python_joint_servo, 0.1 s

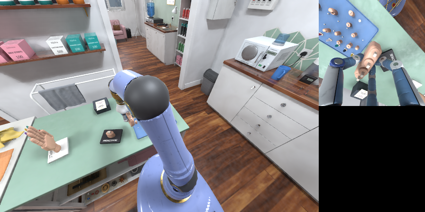R joints -35 18 -22 105 8 57 -90, 475 120 186, 2 0 -100, -16 99 0, 19, tips 0 -29 147, 8 7 144, -11 7 144. Torso joints 526. Base. Camera 13 117 731, 62 -30 -72, -43 -90 0
arm.servo_j([-0.609, 0.313, -0.390, 1.837, 0.138, 0.995, -1.567])
arm.gripper.move(0.019)
arm.move_thumb(0.000, -0.029, 0.147)
arm.move_index(0.008, 0.007, 0.144)
arm.move_middle(-0.011, 0.007, 0.144)
torso.move(0.526)
base.move(0.000, 0.000, 0.000)

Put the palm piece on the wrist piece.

arm.servo_j([-0.603, 0.332, -0.311, 1.782, 0.115, 1.017, -1.776])
arm.gripper.move(0.004)
arm.move_thumb(0.000, -0.009, 0.139)
arm.move_index(0.009, -0.006, 0.141)
arm.move_middle(-0.012, -0.004, 0.141)
